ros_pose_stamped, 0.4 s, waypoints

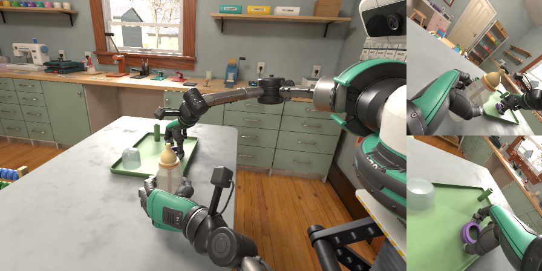R 611 -247 823, 0 0 -100, 67 -75 0, 55, tips 15 7 125, 24 75 126, 6 79 126, -10 40 66, -22 39 59. L 550 14 883, 23 -96 -18, -97 -23 -2, 47, tips 16 -14 124, 21 -75 125, 5 -76 125, -13 -78 121, -28 -87 110. Base. Camera 423 410 1174, 13 -91 -39, -99 -16 5
right_pose: {position: {x: 0.6110, y: -0.2470, z: 0.8234}, orientation: {x: -0.934, y: -0.357, z: -0.001, w: 0.001}}
right_gripper: {position: 0.0546}
right_thumb: {thumb_x: 0.0153, thumb_y: 0.0074, thumb_z: 0.1248}
right_index: {index_x: 0.0235, index_y: 0.0753, index_z: 0.1256}
right_middle: {middle_x: 0.0058, middle_y: 0.0787, middle_z: 0.1256}
right_ring: {ring_x: -0.0096, ring_y: 0.0405, ring_z: 0.0660}
right_little: {little_x: -0.0215, little_y: 0.0390, little_z: 0.0594}
left_pose: {position: {x: 0.5501, y: 0.0143, z: 0.8828}, orientation: {x: 0.600, y: -0.480, z: 0.507, w: 0.391}}
left_gripper: {position: 0.0472}
left_thumb: {thumb_x: 0.0157, thumb_y: -0.0136, thumb_z: 0.1243}
left_index: {index_x: 0.0212, index_y: -0.0753, index_z: 0.1254}
left_middle: {middle_x: 0.0050, middle_y: -0.0762, middle_z: 0.1248}
left_ring: {ring_x: -0.0128, ring_y: -0.0777, ring_z: 0.1214}
left_little: {little_x: -0.0275, little_y: -0.0873, little_z: 0.1098}
base: {forward: 0.0000, left: 0.0000, turn_left: 0.000}

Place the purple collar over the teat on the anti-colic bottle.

right_pose: {position: {x: 0.6101, y: -0.2472, z: 0.8441}, orientation: {x: -0.934, y: -0.357, z: 0.000, w: 0.001}}
right_gripper: {position: 0.0355}
right_thumb: {thumb_x: 0.0164, thumb_y: 0.0314, thumb_z: 0.1216}
right_index: {index_x: 0.0226, index_y: 0.0637, index_z: 0.1233}
right_middle: {middle_x: 0.0058, middle_y: 0.0654, middle_z: 0.1220}
right_ring: {ring_x: -0.0096, ring_y: 0.0405, ring_z: 0.0612}
right_little: {little_x: -0.0203, little_y: 0.0390, little_z: 0.0560}
left_pose: {position: {x: 0.5509, y: 0.0146, z: 0.8796}, orientation: {x: 0.602, y: -0.479, z: 0.505, w: 0.392}}
left_gripper: {position: 0.0327}
left_thumb: {thumb_x: 0.0164, thumb_y: -0.0492, thumb_z: 0.1152}
left_index: {index_x: 0.0203, index_y: -0.0554, index_z: 0.1205}
left_middle: {middle_x: 0.0050, middle_y: -0.0623, middle_z: 0.1207}
left_ring: {ring_x: -0.0127, ring_y: -0.0729, ring_z: 0.1206}
left_little: {little_x: -0.0275, little_y: -0.0882, little_z: 0.1098}
base: {forward: 0.0000, left: 0.0002, turn_left: 0.000}
